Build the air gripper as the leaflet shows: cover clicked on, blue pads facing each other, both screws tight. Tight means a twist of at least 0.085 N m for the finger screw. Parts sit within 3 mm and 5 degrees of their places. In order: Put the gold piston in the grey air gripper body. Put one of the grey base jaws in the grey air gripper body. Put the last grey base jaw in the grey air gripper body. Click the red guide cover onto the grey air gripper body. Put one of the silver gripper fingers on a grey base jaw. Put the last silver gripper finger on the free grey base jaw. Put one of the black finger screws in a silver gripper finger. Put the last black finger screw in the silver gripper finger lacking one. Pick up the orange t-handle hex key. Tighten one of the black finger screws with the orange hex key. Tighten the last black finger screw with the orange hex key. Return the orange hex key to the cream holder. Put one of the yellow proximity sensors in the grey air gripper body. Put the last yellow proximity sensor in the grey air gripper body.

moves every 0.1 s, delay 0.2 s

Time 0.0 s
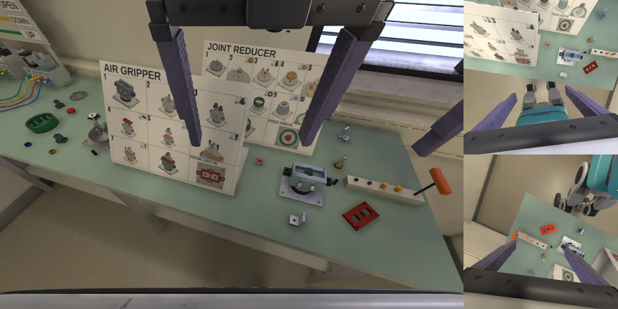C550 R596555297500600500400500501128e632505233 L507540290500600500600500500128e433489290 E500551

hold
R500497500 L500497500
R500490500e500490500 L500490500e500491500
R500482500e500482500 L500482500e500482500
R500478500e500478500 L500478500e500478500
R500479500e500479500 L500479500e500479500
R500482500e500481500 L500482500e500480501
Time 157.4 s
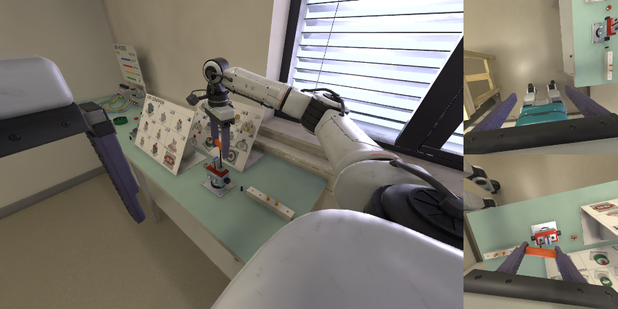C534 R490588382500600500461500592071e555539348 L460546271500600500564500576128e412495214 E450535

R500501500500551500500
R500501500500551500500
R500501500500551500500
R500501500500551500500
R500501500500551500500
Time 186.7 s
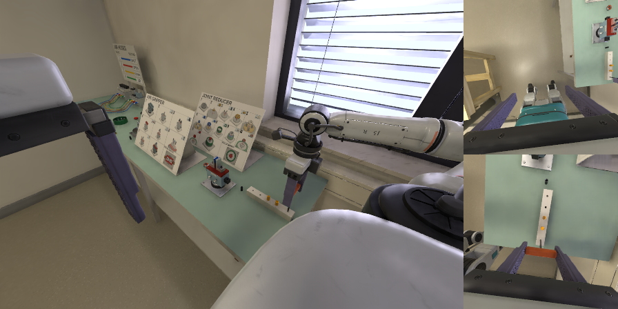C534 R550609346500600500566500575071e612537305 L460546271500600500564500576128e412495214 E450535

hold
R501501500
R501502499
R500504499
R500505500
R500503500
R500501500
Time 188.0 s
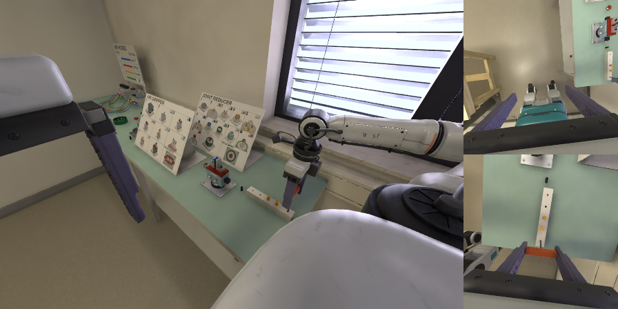C534 R550612346500600500566500575071e612537305 L460546271500600500564500576128e412495214 E450535

hold
hold
hold
R500501500500500500519
hold
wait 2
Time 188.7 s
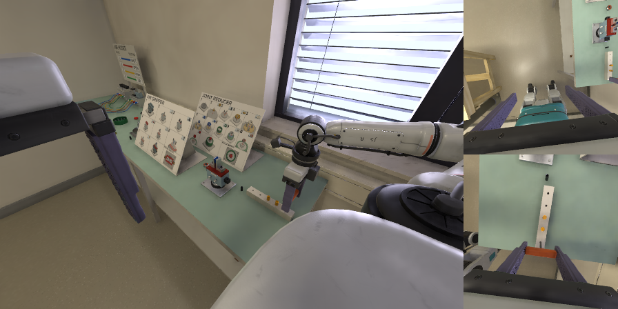C534 R550615346500600500566500575071e612537306 L460546271500600500564500576128e412495214 E450535

hold
hold
hold
hold
hold
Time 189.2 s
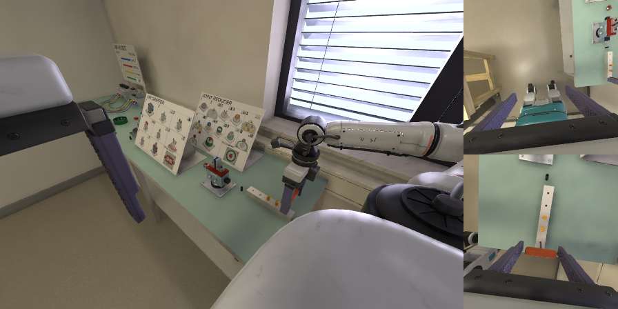C534 R550616346500600500566500575090e612537306 L460546271500600500564500576128e412495214 E450535

hold
R500490500
R500478500
R499468501e501504499
R497465503
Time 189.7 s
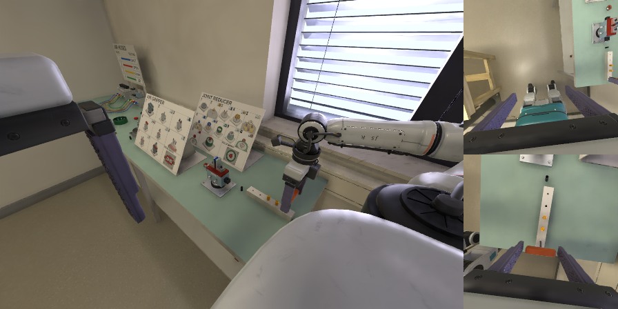C534 R550612346500600500566500575090e612536305 L460546271500600500564500576128e412495214 E450535

R486479512
R476500520499500500460
R479520519499500500460
R488532511500500500460
R494530505
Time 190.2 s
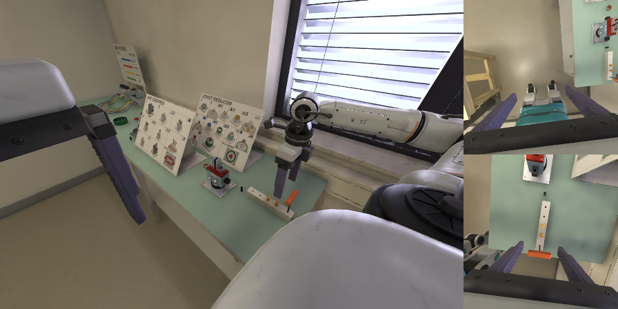C534 R543604352500600500566501575090e609538312 L460547271500600500564500576128e412495214 E450535

R497524502501500500460
R499521501501500500463
R500517500e498503502
R500510500
hold
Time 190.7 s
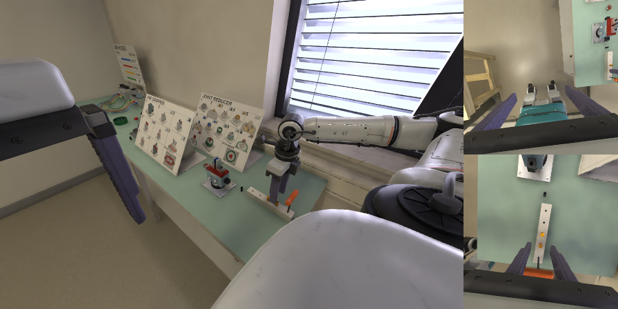C534 R541619354500600500566500575050e605537318 L460547271500600500564500576128e412495214 E450535

hold
hold
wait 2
R501506500
R502513500
R501515500
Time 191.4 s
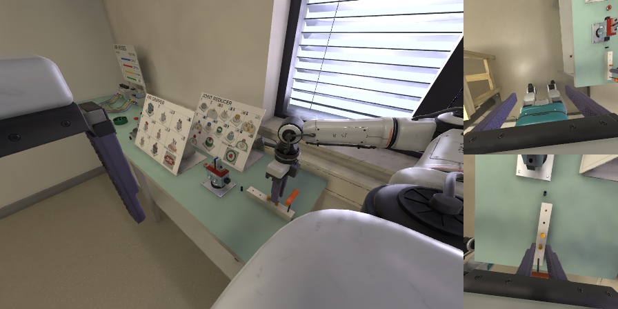C534 R540620355500600500566500575026e604537318 L460546271500600500564500576128e412495214 E450535

R500513499
R500508499
hold
hold
R500500500500500500481
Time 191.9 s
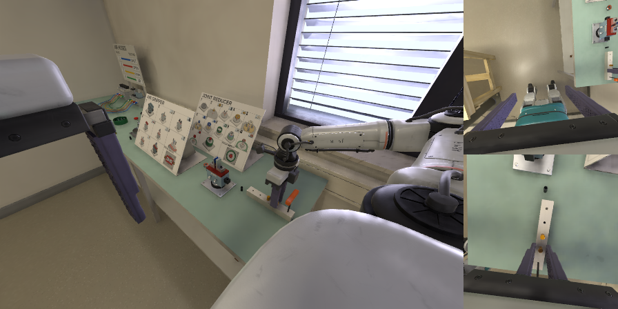C534 R541626354500600500566500575026e604537319 L460546271500600500564500576128e412495214 E450535

hold
hold
hold
hold
hold
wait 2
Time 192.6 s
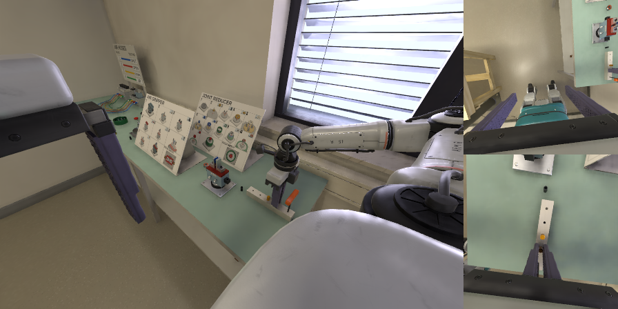C534 R541626354500600500566500575011e604537319 L460546271500600500564500576128e412495214 E450535

R500488500
R500477500
R500475500
R500478500
R500487500
hold
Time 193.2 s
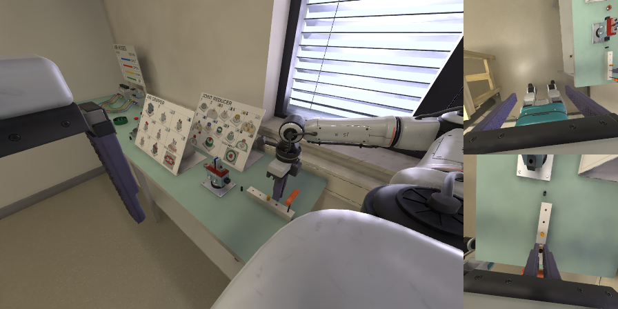C534 R541617354500600500566500575011e605537317 L460546271500600500564500576128e412495214 E450535

hold
hold
R500489500
R498477502e501505500
R487472508
R474472516
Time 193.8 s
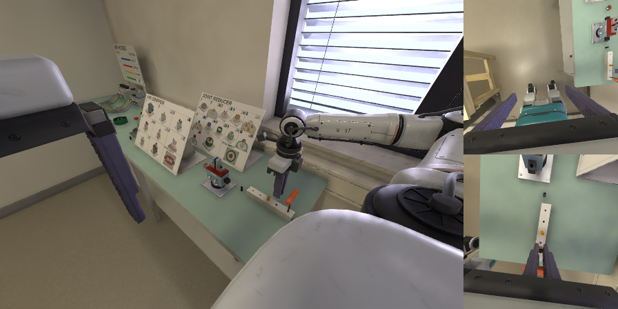C534 R541613354500600500566500575011e605537317 L460546271500600500564500576128e412495214 E450535

R465476522
R461480524
R460481524
R460481525
R460481525
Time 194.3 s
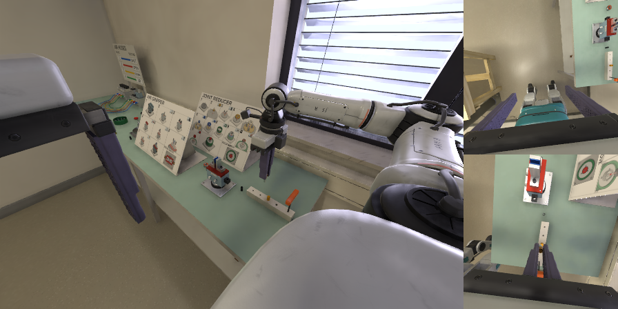C534 R526599363500600499566500575011e593539330 L460546271500600500564500576128e412495214 E450535

R460482525
R459484526e456493518
R459488526
R458493527
R457498527
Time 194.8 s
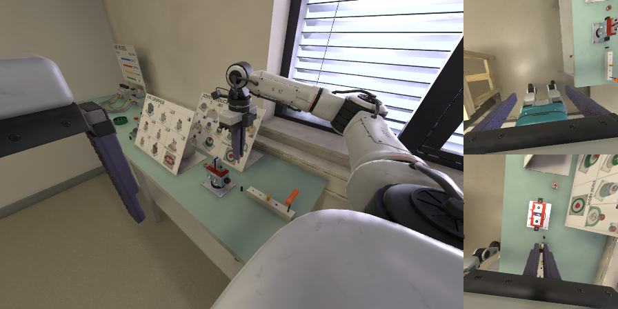C534 R504589377500600499566501575011e569537344 L460546271500600500564500576128e412495214 E450535

R458499527
R461500525
R469501520
R479501514
R490500508
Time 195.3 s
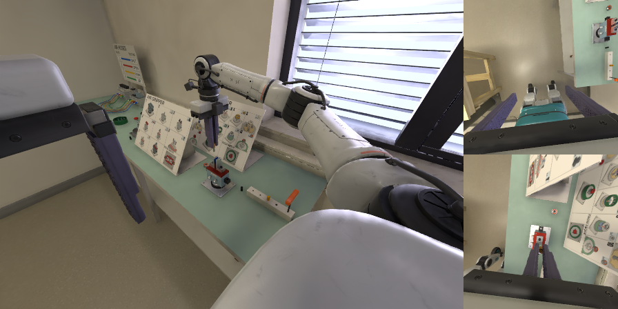C534 R481587391500600498566501575011e540535348 L460546271500600500564500576128e412495214 E450535

R498501504
R500509502
R500518500
R500522500
R500522500
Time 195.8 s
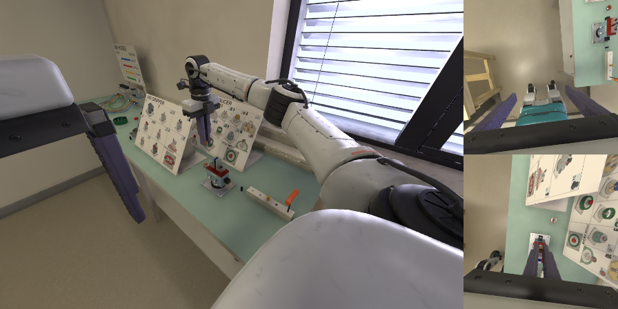C534 R475589396500600500566500575011e531534348 L460546271500600500565500576128e412495214 E450535

R501522500
R500522500
R500522500
R500521500
R500520500
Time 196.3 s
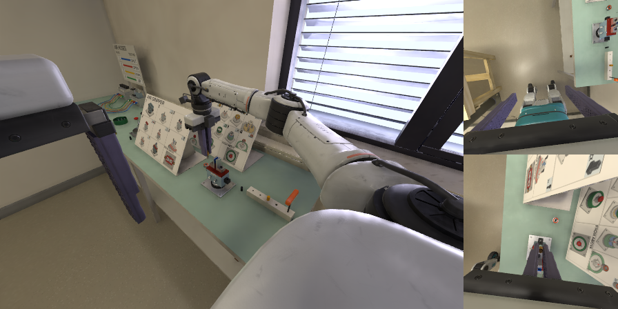C534 R475601395500600500566500575011e533540348 L460546271500600500564500576128e412495214 E450535

R500518500
R500511500
hold
hold
R501501500
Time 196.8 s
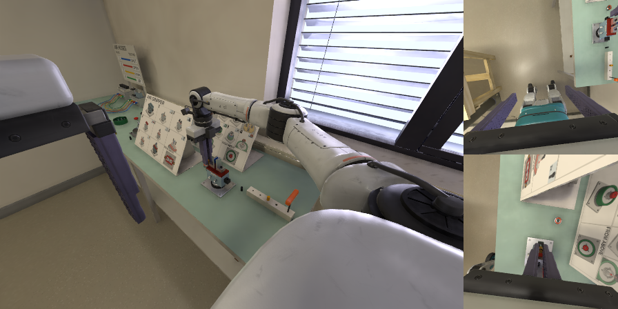C534 R475611395500600500566500575011e533544348 L460546271500600500564500576128e412495214 E450535

R501502500
R501504500
R500505500
hold
hold
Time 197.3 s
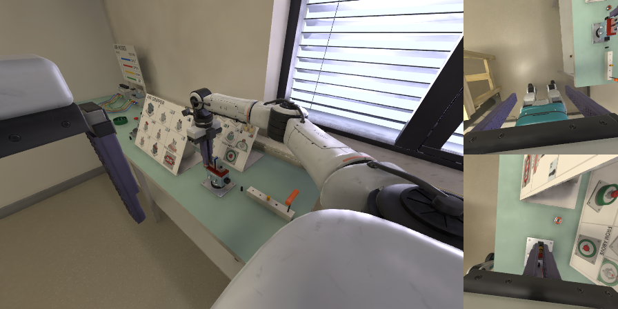C534 R475612395500600500566500575011e534544348 L460546271500600500564500576128e412495214 E450535

hold
R500506500
R500511500
R500510500
R500506500
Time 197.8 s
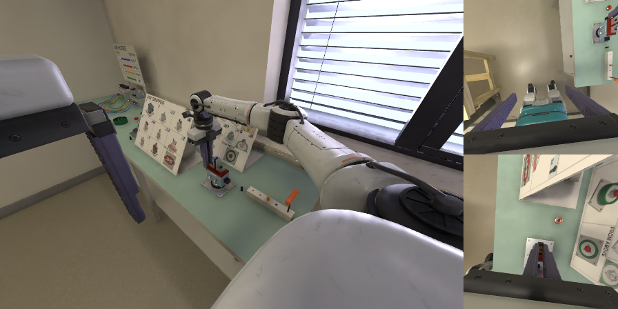C534 R475614395500600500566500575011e534545348 L460546271500600500564500576128e412495214 E450535

R500503500
hold
hold
R500501500500500500514
R500501500500500500511
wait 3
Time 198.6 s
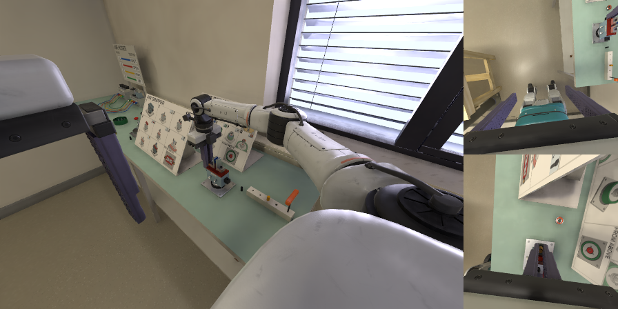C534 R475616395500600500566500575011e534546348 L460546271500600500564500576128e412495214 E450535

hold
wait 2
R500491500
R500482500
R500473501
R500467500
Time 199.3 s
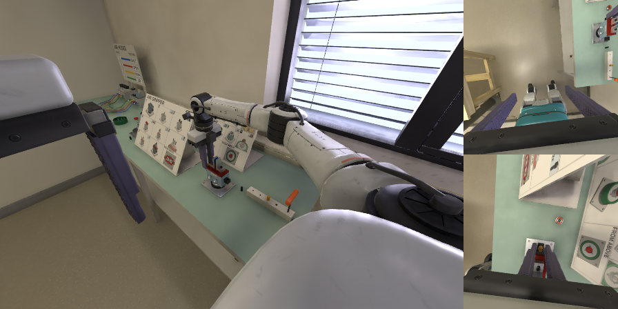C534 R475614395500600500566500575022e534546348 L460546271500600500564500576128e412495214 E450535

R500464500
R500466500
R500474500
R500483500500500500504
R500491500
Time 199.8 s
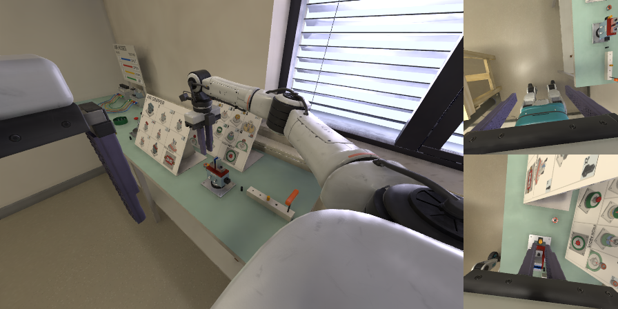C534 R475596395499600500566500575022e533539348 L460546271500600500564500576128e412495214 E450535

hold
hold
hold
hold
R502501499
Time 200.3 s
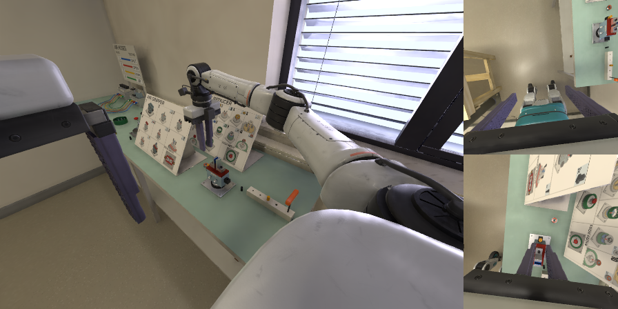C534 R475593395500600500566500575026e533536348 L460546271500600500564500576128e412495214 E450535

R510501494
R519500489
R530500482
R537501477
R541503476
R542505475
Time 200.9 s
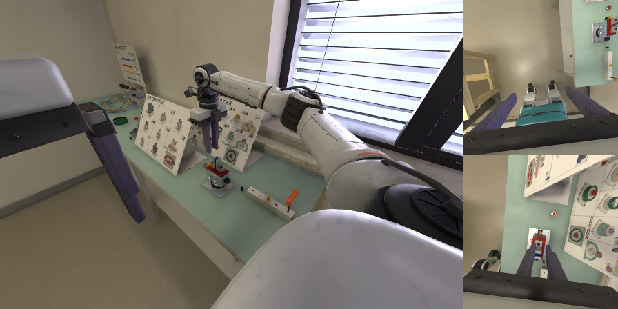C534 R484593390500600501566500575026e545538348 L460546271500600500564500576128e412495214 E450535

R541510475
R540515475
R540518476
R539519477
R539520477
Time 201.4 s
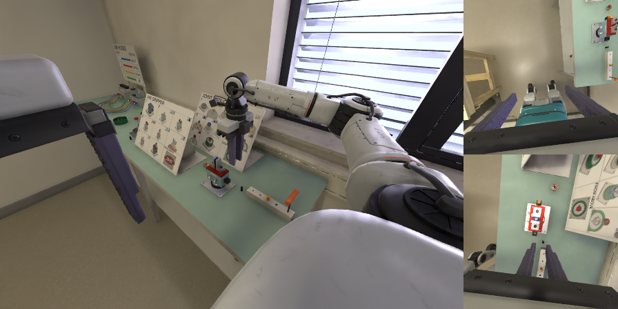C534 R506597377499600501566499575026e573540342 L460546271500600500564500576128e412495214 E450535

R538520477
R537519477
R535519479e530496475
R526519485e520499481
R515519491
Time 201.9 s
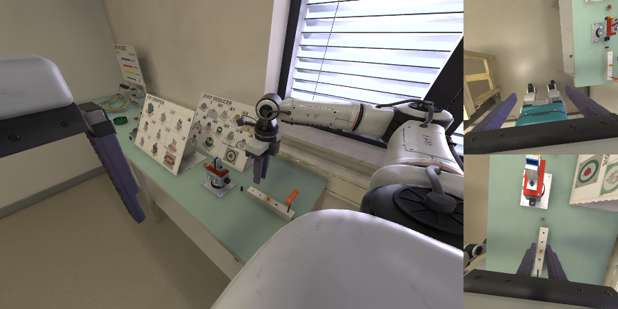C534 R528608364500600501566500575026e595538329 L460546271500600500564500576128e412495214 E450535

R507519496
R502518498
R500511500
hold
hold
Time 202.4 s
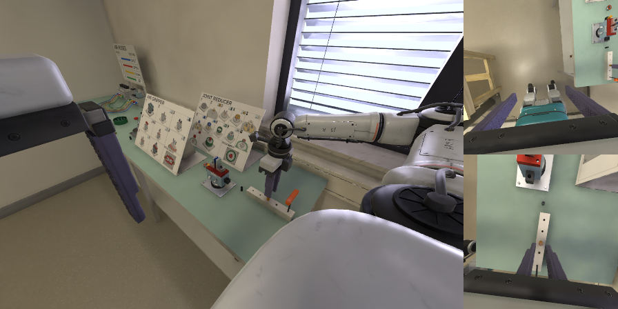C534 R535619359500600500566500575026e600537323 L460546271500600500564500576128e412495214 E450535

hold
R500506499
R500513499
R500515499
R501513500
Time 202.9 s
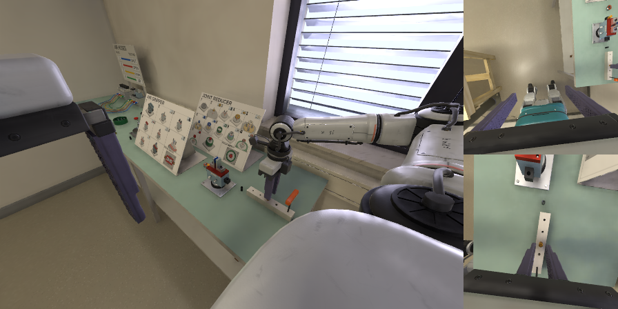C534 R535621359500600500566500575026e600537323 L460546271500600500564500576128e412495214 E450535

R501507500
R500502500500499500500
hold
R500500500500500500481
hold
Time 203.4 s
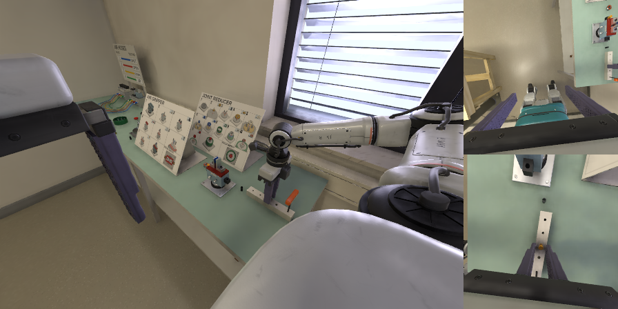C534 R536626359500600500566500575026e599537324 L460546271500600500564500576128e412495214 E450535

hold
hold
hold
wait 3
R500489500
R500477500
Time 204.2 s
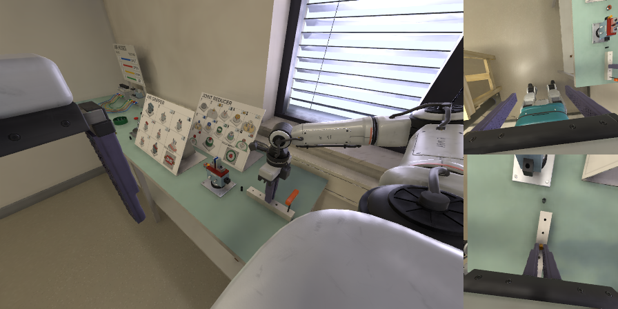C534 R536626359500600500566500575011e599537324 L460546271500600500564500576128e412495214 E450535

R500474500
R500478500
R500488500
hold
hold
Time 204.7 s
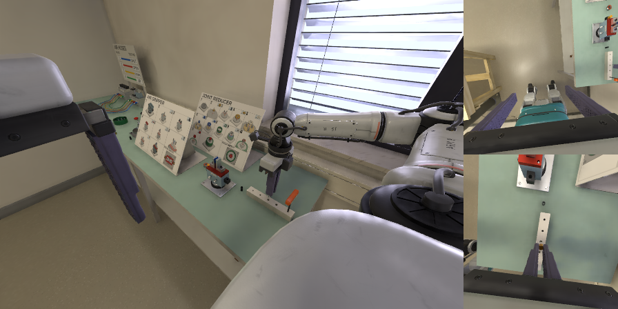C534 R536616359500600500566500575011e601537323 L460546271500600500564500576128e412495214 E450535

R500489500
R498478501
R488472506
R476472511
R466475516
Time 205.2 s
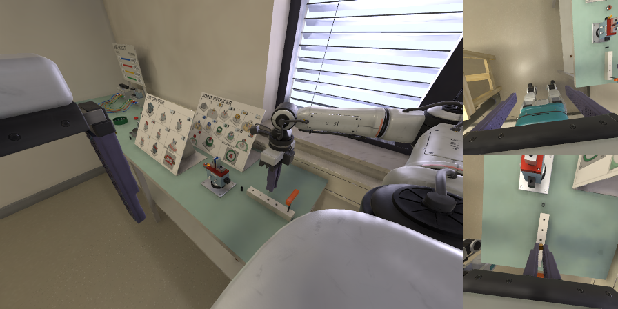C534 R535610359500600500566500575011e601537322 L460546271500600500564500576128e412495214 E450535

R461478518
R460480518
R460481519e460501526
R460481519e459498523
R462484517e461495517
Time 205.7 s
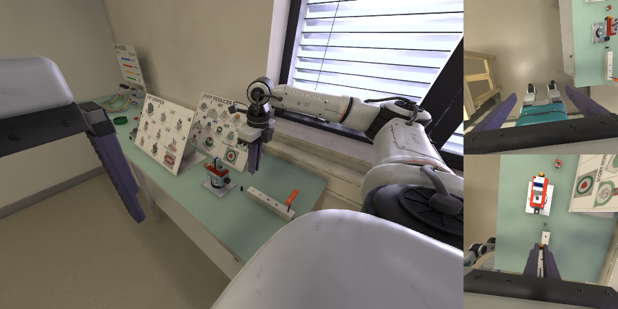C534 R517596367500600499566500575011e585539336 L460546271500600500564500576128e412495214 E450535

R469494514
R477504511
R487514506
R494520503
R498522501
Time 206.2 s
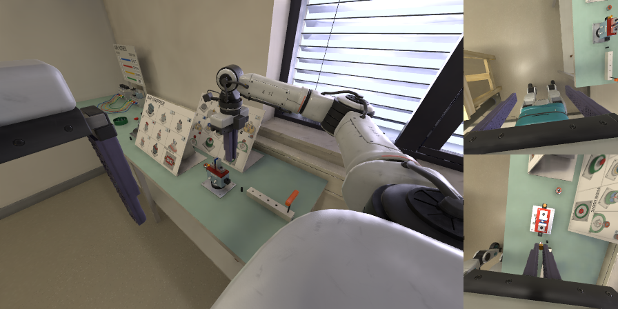C534 R499592376500600500566500575011e566539345 L460547271500600500564500576128e412495214 E450535

R500522500
R500522500
R500522500
R500520500
R500517500
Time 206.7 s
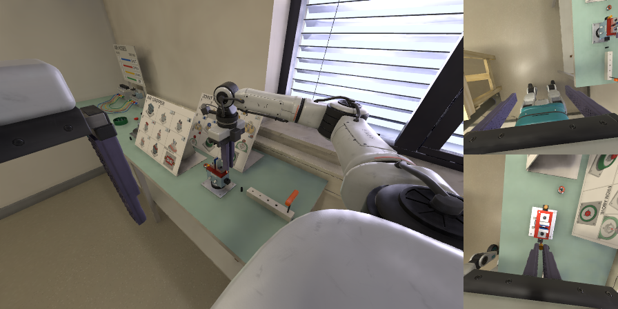C534 R497604377500600500566500575011e565542345 L460547271500600500564500576128e412495214 E450535

R500510500
R500503500
hold
hold
R501501499
R501503498
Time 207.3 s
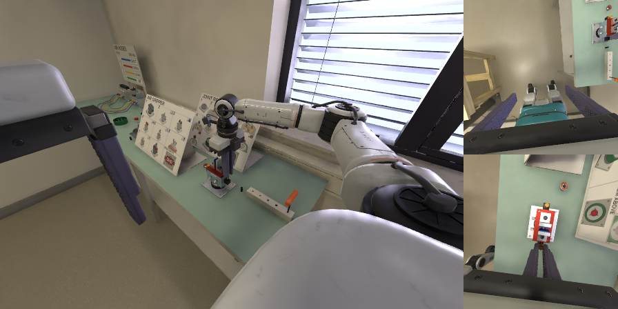C534 R497611377500600500566500575011e565544345 L460547271500600500564500576128e412495214 E450535

R500504498
R500505499
hold
hold
hold
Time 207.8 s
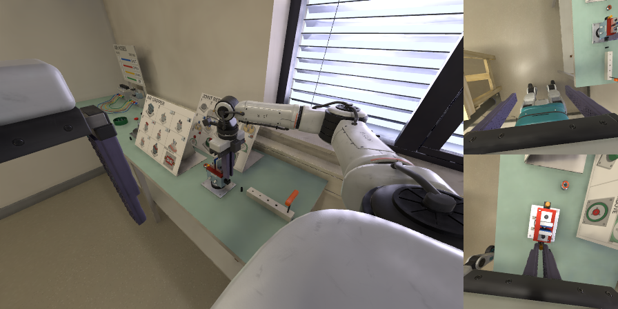C534 R497613376500600500566500575011e566544345 L460547271500600500564500576128e412495214 E450535

R500506500
R500511500
R500510500
R500506500
R500503500
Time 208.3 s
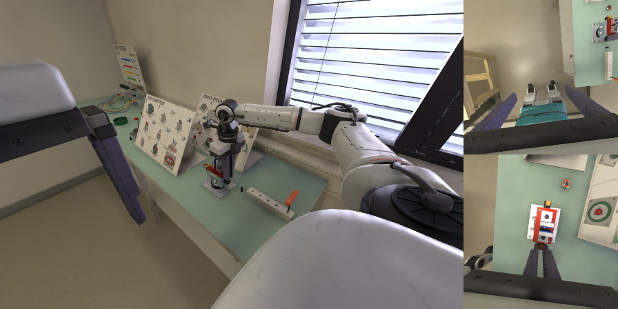C534 R497615376500600500566500575011e566545345 L460547271500600500564500576128e412495214 E450535

hold
hold
R500501500500500500514
R500501500500500500511
hold
hold
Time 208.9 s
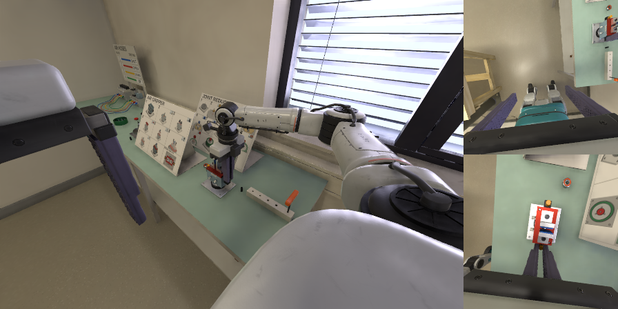C534 R497617376500600500566500575011e566545345 L460547271500600500564500576128e412495214 E450535

R500500500
hold
hold
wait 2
R500490500
R500478500500500500540
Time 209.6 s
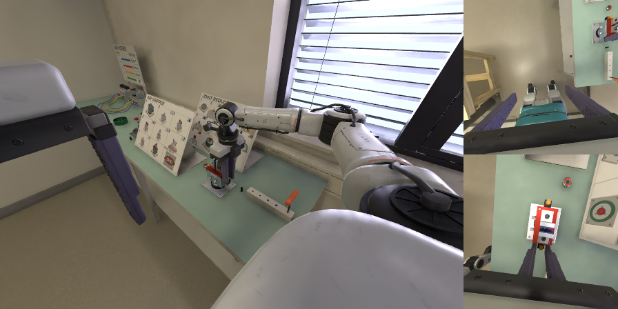C534 R497617376500600500566500575022e566546345 L460547271500600500564500576128e412495214 E450535

R500468500500500500540
R500463500500500500540
R500457500500500500540
R500454498499500499540
R497456490499500499540
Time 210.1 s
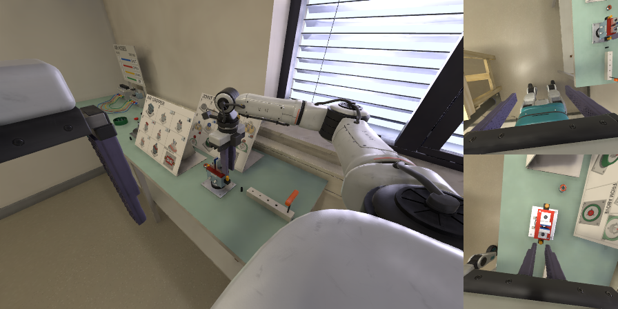C534 R497604376499600501566500575022e566543345 L460547271500600500564500576128e412495214 E450535

R493461480500500500540e495487501
R491471470500500500540
R490481465500500499530
R491489470
R493493478499500500500
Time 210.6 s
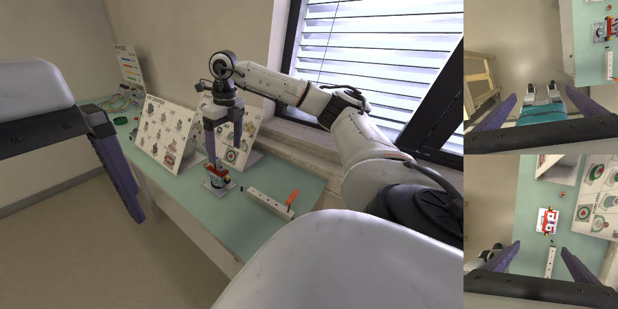C534 R495581368499600500566500575116e564536346 L460546271500600500564500576128e412495214 E450535

R496497489
R499499497
hold
hold
hold
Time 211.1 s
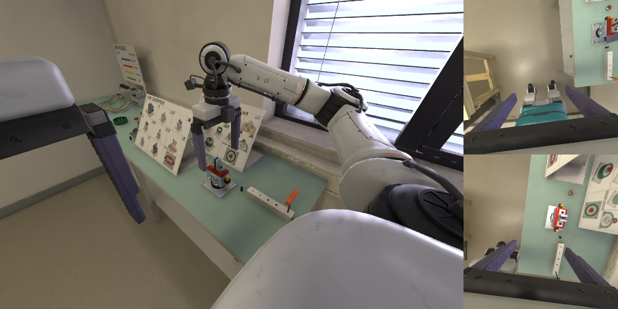C534 R492578358500600500566500575128e562535346 L460546271500600500564500576128e412495214 E450535

hold
hold
hold
hold
hold
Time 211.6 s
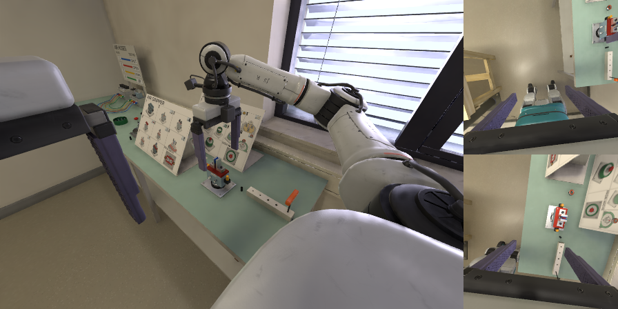C534 R492578358500600500566500575128e562535346 L460546271500600500564500576128e412495214 E450535

hold
hold
hold
hold
hold
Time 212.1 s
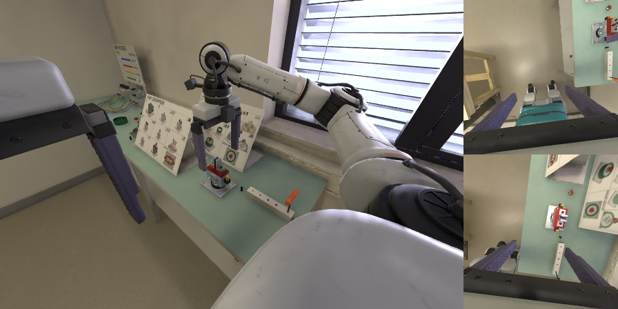C534 R492578358500600500566500575128e562535346 L460546271500600500564500576128e412495214 E450535

done
